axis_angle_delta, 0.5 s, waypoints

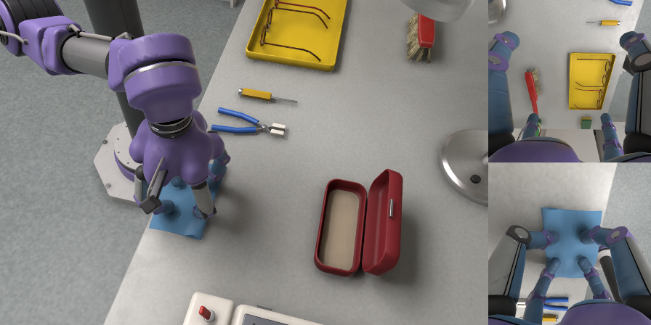R 665 -460 19, 1 0 -100, -92 38 -1, 52, tips 0 -36 179, 36 0 179, 0 35 179, -38 0 179. L 736 -40 298, 0 0 -100, -42 -91 0, 195, tips 0 110 179, 110 0 179, 0 -110 179, -110 0 179. Camera 952 -718 622, -33 49 -81, 83 55 0

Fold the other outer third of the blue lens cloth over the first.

right position: -1.9 -0.6 -0.3; rotation: -0.16 0.69 -0.70 0.7; thumb: 0.0 0.0 0.0; index: 0.0 0.0 0.0; middle: 0.0 0.0 0.0; ring: 0.1 0.1 0.1
left position: 0.0 0.0 0.0
